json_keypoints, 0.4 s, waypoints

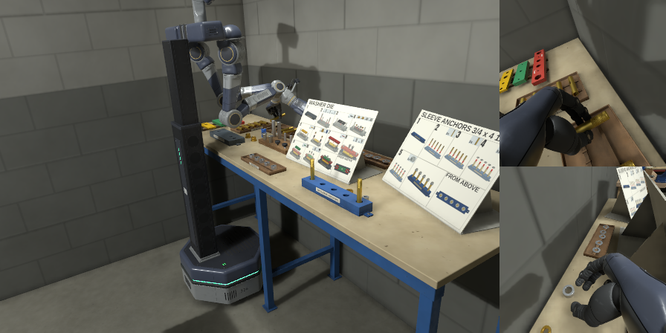R 481 -292 142, 61 3 -79, 5 -100 0, 25, tips 14 27 124, 23 66 125, 6 67 125, -10 40 66, -21 39 59. L 495 68 86, 30 0 -95, 3 -100 1, 10, tips 15 -35 124, 24 -60 125, 7 -60 125, -10 -43 56, -22 -42 51. Base. Camera -665 -1761 595, 42 83 -35, 87 -48 -8
{"right": {"points": [407.3, -296.1, 236.5, 479.9, -269.6, 142.0, 482.2, -314.4, 141.8], "thumb": [14.5, 26.7, 124.4], "index": [23.4, 66.2, 125.3], "middle": [6.3, 66.9, 125.4], "ring": [-9.7, 40.0, 65.7], "little": [-21.3, 39.0, 59.3]}, "left": {"points": [458.3, 67.8, 200.8, 495.0, 53.0, 86.5, 494.2, 82.9, 86.3], "thumb": [15.5, -35.0, 124.2], "index": [24.0, -60.0, 125.3], "middle": [6.7, -59.8, 125.3], "ring": [-10.1, -42.7, 55.8], "little": [-22.0, -41.8, 50.9]}, "base": [0.0, 0.0, 0.000]}

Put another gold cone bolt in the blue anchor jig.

{"right": {"points": [410.3, -279.4, 235.5, 480.4, -253.2, 139.1, 482.7, -297.6, 139.0], "thumb": [14.6, 26.6, 124.3], "index": [23.4, 65.5, 125.3], "middle": [6.5, 66.2, 124.8], "ring": [-9.8, 40.2, 65.6], "little": [-20.9, 39.1, 59.3]}, "left": {"points": [408.6, 187.0, 236.1, 478.3, 177.4, 138.4, 478.1, 197.4, 138.3], "thumb": [17.3, -48.6, 120.0], "index": [22.8, -53.1, 123.1], "middle": [5.8, -53.8, 122.9], "ring": [-10.6, -42.1, 56.2], "little": [-21.6, -41.9, 51.1]}}
